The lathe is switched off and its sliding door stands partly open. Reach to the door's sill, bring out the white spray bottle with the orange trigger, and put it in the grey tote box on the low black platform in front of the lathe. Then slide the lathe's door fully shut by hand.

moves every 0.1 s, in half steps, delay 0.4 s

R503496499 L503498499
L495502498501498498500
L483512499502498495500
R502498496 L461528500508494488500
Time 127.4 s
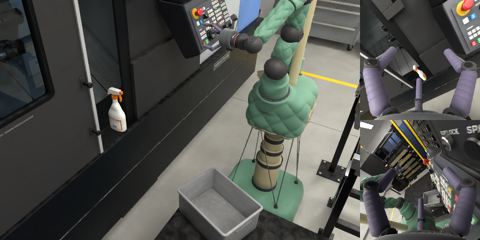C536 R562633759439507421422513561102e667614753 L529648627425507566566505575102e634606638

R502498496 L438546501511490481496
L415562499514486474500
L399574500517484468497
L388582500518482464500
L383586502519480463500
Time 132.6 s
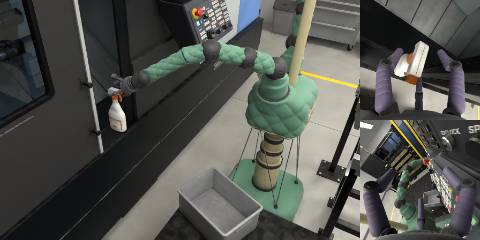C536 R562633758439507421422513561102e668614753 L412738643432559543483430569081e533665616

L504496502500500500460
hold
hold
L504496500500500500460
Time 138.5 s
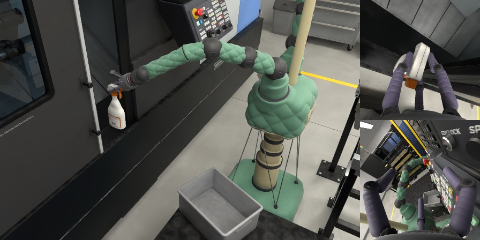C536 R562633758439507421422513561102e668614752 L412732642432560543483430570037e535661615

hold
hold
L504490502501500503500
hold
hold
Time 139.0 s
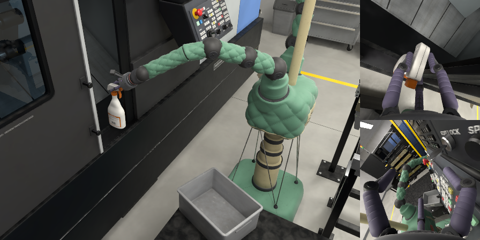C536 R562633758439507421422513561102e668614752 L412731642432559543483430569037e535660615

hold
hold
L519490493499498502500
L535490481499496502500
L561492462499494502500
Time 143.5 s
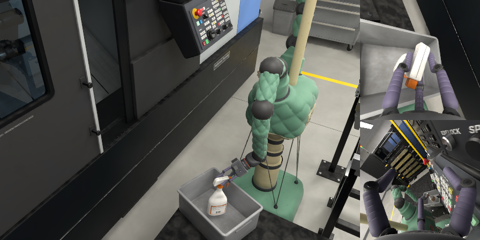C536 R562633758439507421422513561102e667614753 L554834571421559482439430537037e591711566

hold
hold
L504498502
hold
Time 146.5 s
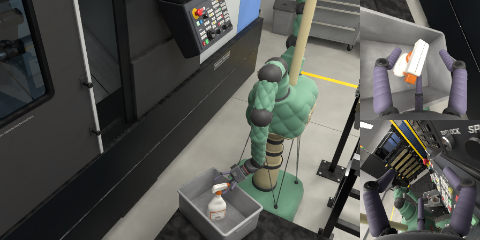C536 R562633758439507421422513561102e667614753 L554844571421558482439430537087e592723568

L534372513498502504500
L502358510499502508500
L475352506498504510500
L454354505499504513500
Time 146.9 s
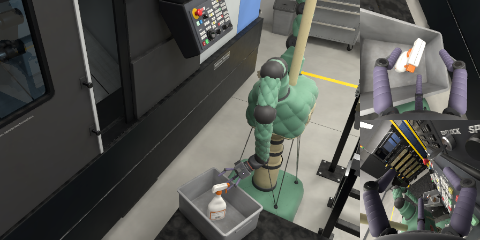C536 R562633758439507421422513561102e667614753 L560836573421559482439430537087e595717566

L441354504499506513500
L431358502499506513500
L423362500499506513497
L414368501499506513500
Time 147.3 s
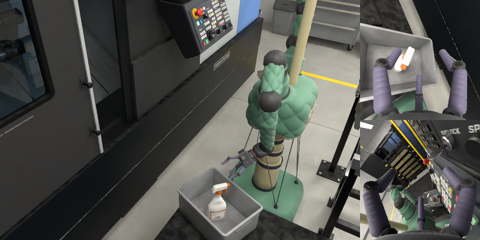C536 R562633758439507421422513561102e667614753 L560812574419555482442428538087e596695565

L404374503499506513495
L398380502499504513500
L393384504499504513500
L389388502499504513500
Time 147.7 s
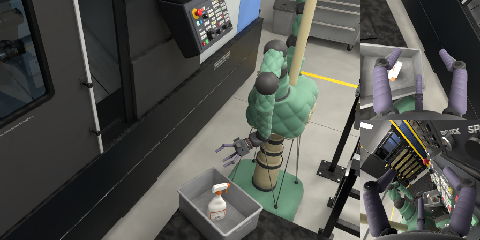C536 R562633758439507421422513561102e667614753 L549792574415551484447425540085e590675570

L385394503499504513496
L383398502499504513500
L380402503500504511497
L380402503500504511500
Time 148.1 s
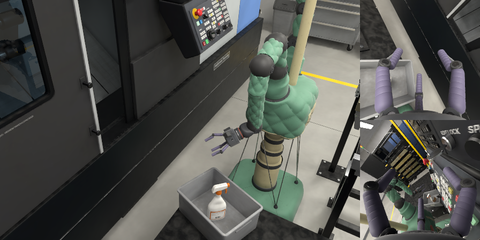C536 R562633758439507421422513561102e667614753 L535776575413546485452423542082e585663576

L378402502500504511497
L378402502500504511500
L378404502500504511497
L378404502498504510500
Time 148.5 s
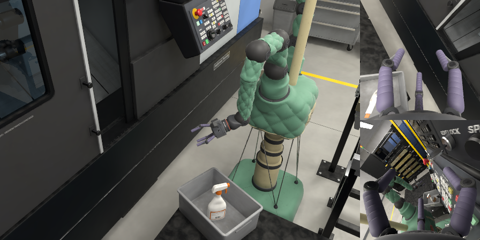C536 R562633758439507421422513561102e667614753 L516761575410541487458420543075e580650584

L378404502498504510500
L378402502498504510500
L380402503500504511495
L380404503500504511500
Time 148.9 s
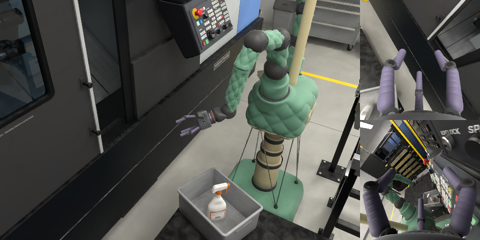C536 R562633758439507421422513561102e667614753 L497747575407536488463418544069e578642591

L380404503500504511497
L380404503498504510500
L378404502498504510500
L380404503498504510500
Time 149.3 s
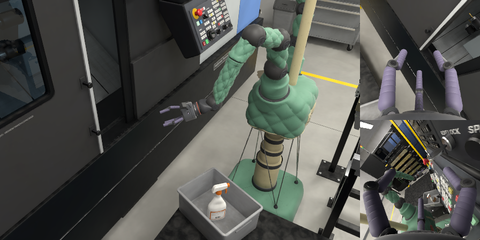C536 R562633758439507421422513561102e667614753 L475731576405530490469417546064e575637595

L380404503500504511495
L381404501500504511500
L381404501500504511497
L380404503498504510500
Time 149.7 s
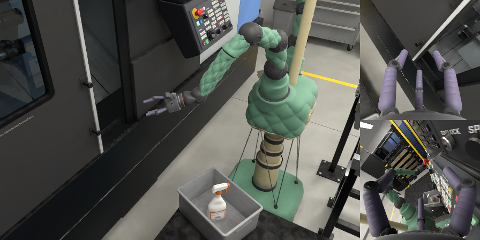C536 R562633758439507421422513561102e667614753 L456716576404525492474416547061e571636597

L383406502498504510500
L387410502498504510500
L398418502498504510497
L420432501499502508500
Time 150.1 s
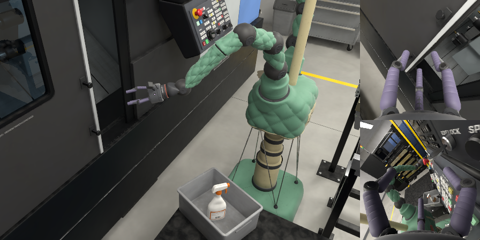C536 R562633758439507421422513561102e667614753 L439704576402521494479415548054e566637598

L443450500
L469468501
hold
L498492499499500502500
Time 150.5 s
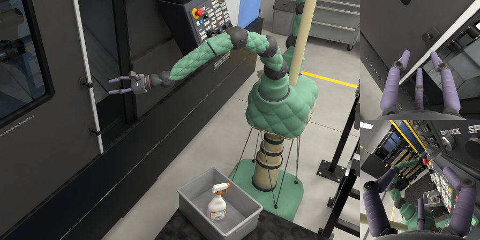C536 R562633758439507421422513561102e667614753 L421691577401516496484414549051e558641599

hold
hold
hold
hold
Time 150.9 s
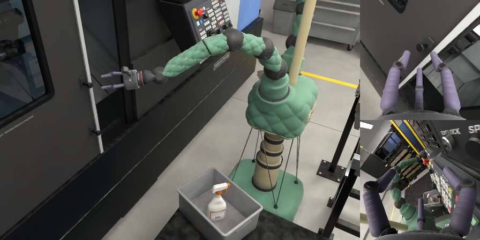C536 R562633758439507421422513561102e667614753 L415686577401515496485414549051e554644599

hold
L504494500
hold
L506494501
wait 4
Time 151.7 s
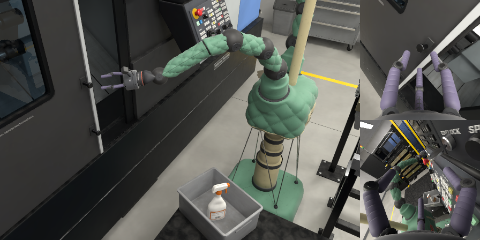C536 R562633758439507421422513561102e667614753 L415686577401514496486414549051e554644599

L488496501500502500500
L471498502501504498500
L445500501500506496500
L424504503501506494500
L418506502
L422506502
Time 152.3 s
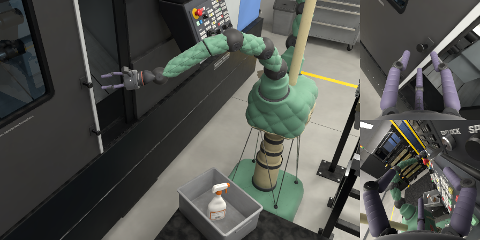C536 R562633758439507421422513561102e667614753 L415686577401514496486414550051e553645599

L438504501
L453502501500500500500
L471498500
hold
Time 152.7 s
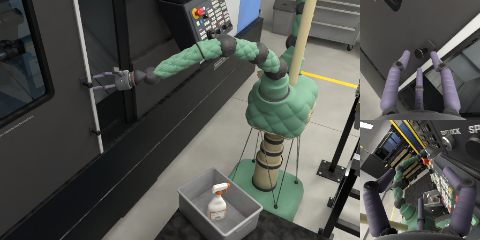C536 R562633758439507421422513561102e667614753 L403688577402517499485415550051e544655600

L498496499
L500498500499500502460
L502498501500500500460
L501498503500500500460
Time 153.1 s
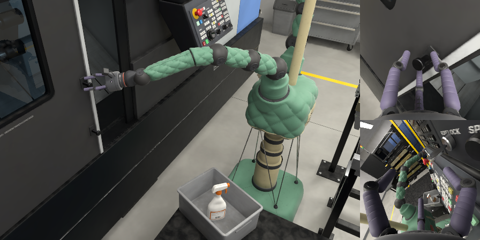C536 R562633758439507421422513561102e667614753 L395689577402518500484415550051e539663601

hold
hold
hold
hold
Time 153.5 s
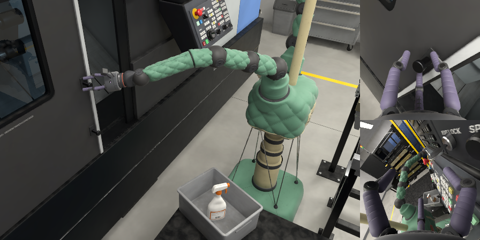C536 R562633758439507421422513561102e667614753 L395689577401517500485415550051e538664601

L504498502500500500460
L505498504500500500490
L506498507500500500490
L506498507498500499490
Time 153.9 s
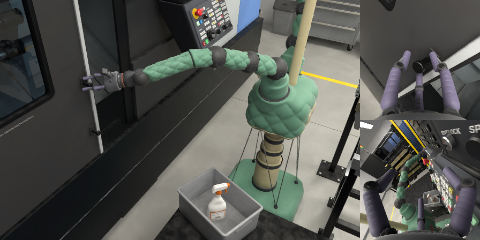C536 R562633758439507421422513561102e667614753 L395689577402517500485415550034e538664601

L506498507498500499490
hold
hold
hold
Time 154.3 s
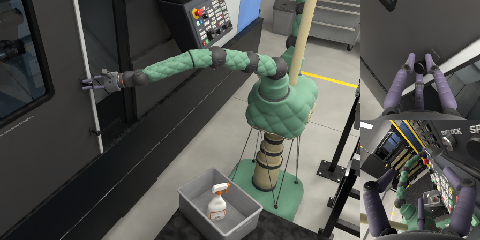C536 R562633758439507421422513561102e667614753 L395689576401517500485414549026e538664600

hold
L509498515
L515498524499504497500
L524498539499506497500
L534498555500510496500
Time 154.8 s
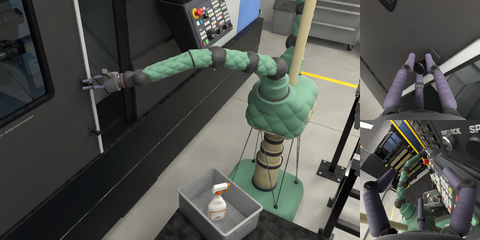C536 R562633758439507421422513561102e667614753 L395689576401517500485415550026e538664601

L549498577498514495500
L562498601499516493500
L571500624497520492500
L574502641499520493500
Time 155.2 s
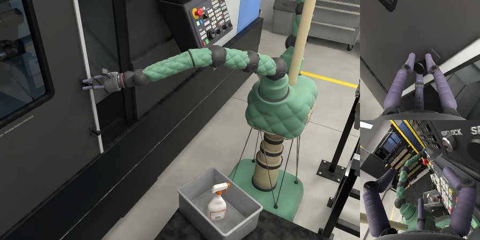C536 R561633757439507421422513561102e667614753 L395689576401517500485415550026e539663601

L577502654499524493500
L579502659500528491500
L579502659500530491500
L575502655499530493500
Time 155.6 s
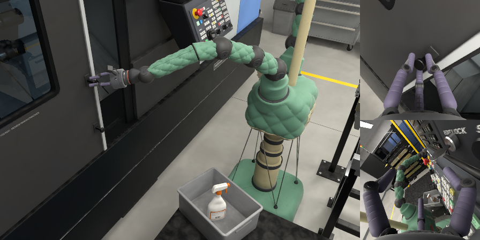C536 R562632757439507421422513561102e667614753 L403688586402520505485415551027e546649602

L571502649499528493500
L568502641499528493500
L565502637499526493500
L563504632499526493500
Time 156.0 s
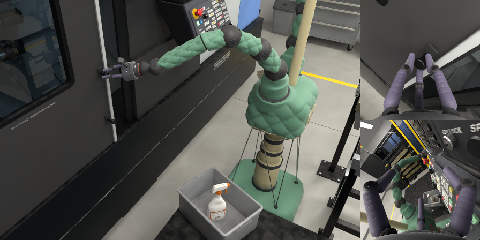C536 R563632758439507421422513561102e667614753 L414688603404524514487416553027e553641604

L558504623499524493500
L555504617499522493500
L546502602500518496500
L538502590500516496500
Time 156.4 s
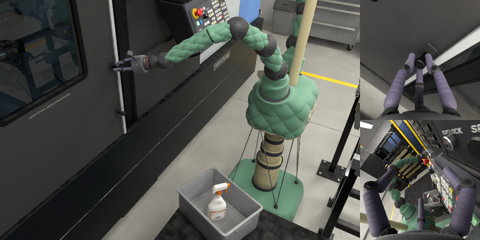C536 R562633758439507421422513561102e667614753 L426688621407528525490417555027e561632608

L530502575
L523502565
L518502557
L517502554
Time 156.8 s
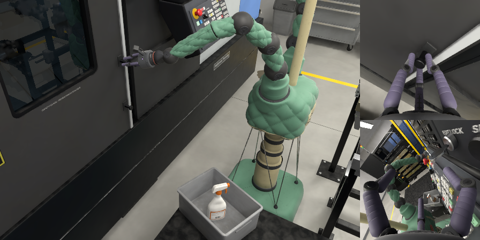C536 R562633758439507421422513561102e667614753 L433688633410531532492418557027e565628610

L515502553
L516502551
L513502548
hold
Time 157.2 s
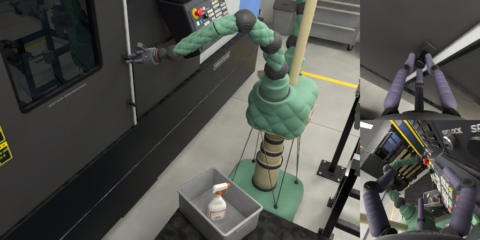C536 R562632758439507421422513561102e667614753 L437688639411531534493418557027e567626611

hold
L510502540
R505498509
R505498509 L510502542
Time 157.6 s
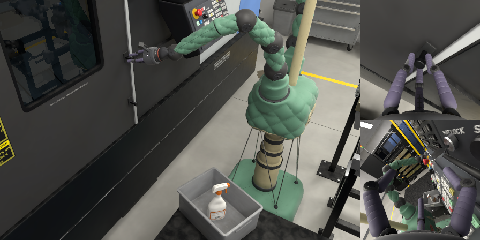C536 R562633757439507421422513561102e667614753 L437688640411531533493418557027e568626612

R504498506 L509502537
L508498521
L506496505502506501529
L505496502
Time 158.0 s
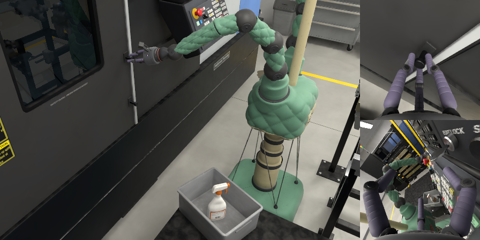C536 R562632758439507421422513561102e667614753 L437688640411531533492418557027e568626612

R505498502
hold
hold
L503496497
hold
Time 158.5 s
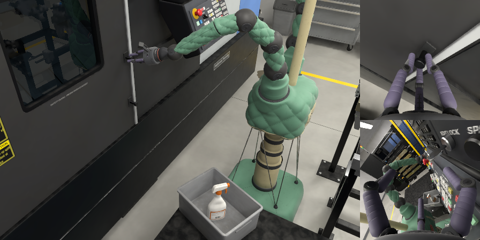C536 R562633759439507421422513561102e667614753 L437688640411531534493418557027e568626612

hold
L503494497
L512492497
R505498504 L523488497
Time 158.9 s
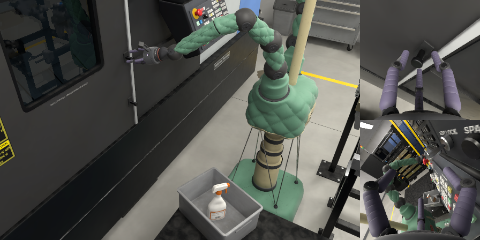C536 R562633759439507421422513561102e667614753 L438688641412531535494418556056e568626611

L543482489
L561474482500500500521
L581468471
L593464465500500500539
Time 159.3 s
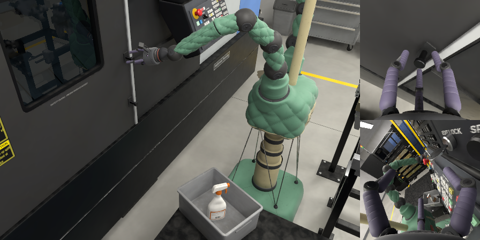C536 R562633758439507421422513561102e667614753 L438688640412531535494417556056e569625611

L593466465
L585470468500500500540
L568476476500502500536
L549482483
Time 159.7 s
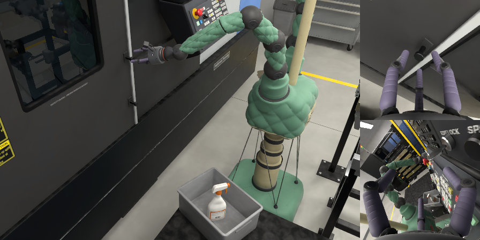C536 R562633758439507421422513561102e667614753 L447684637411530535494417556056e578620609

L531488490
L515492496
hold
hold
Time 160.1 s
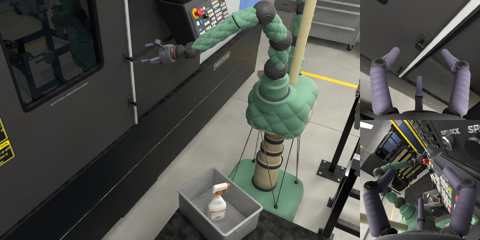C536 R562633759439507421422513561102e667614753 L459680632411530535494417556102e589616608

hold
hold
hold
hold
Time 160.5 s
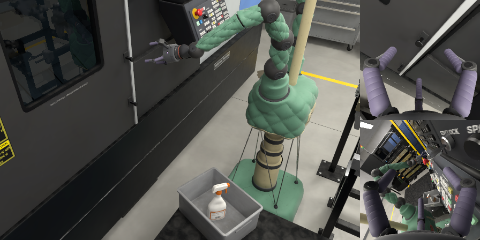C536 R562633759439507421422513561102e667614753 L462679631412530536494417556102e591615608

hold
hold
hold
hold
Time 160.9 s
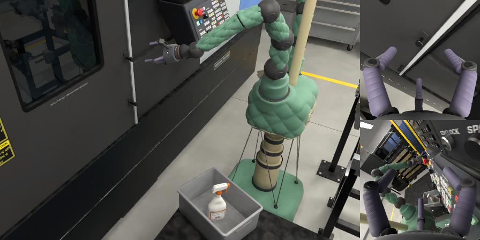C536 R562633758439507421422513561102e667614753 L462679631412530536494417556102e591615608

hold
hold
